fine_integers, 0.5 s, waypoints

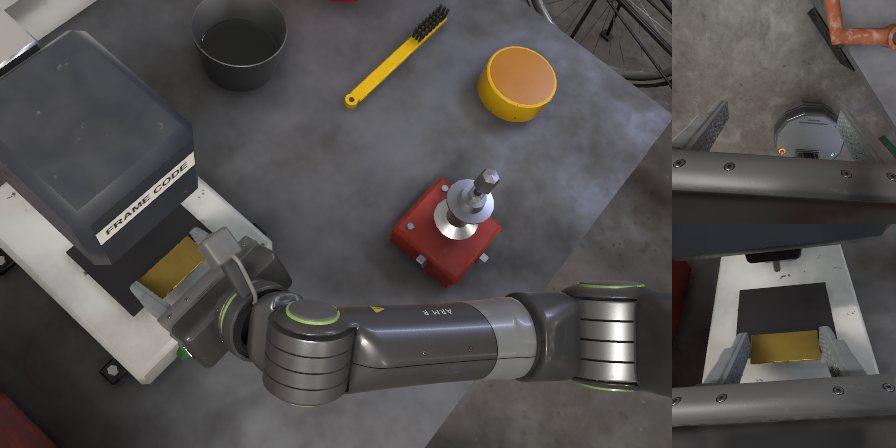R 559 -459 107, 56 -56 -62, -71 -71 0, 69. L 641 235 162, 0 0 -100, 0 -100 0, 110. Camera 499 -251 744, -16 -36 -92, -99 7 14
55872,-45944,10686,23618,-9829,11556,6925,64091,23453,16196,-31399,10,35,11000

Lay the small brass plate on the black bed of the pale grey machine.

59012,-49195,9387,23560,-9921,11488,6333,64111,23407,16207,-31402,10,20,11000
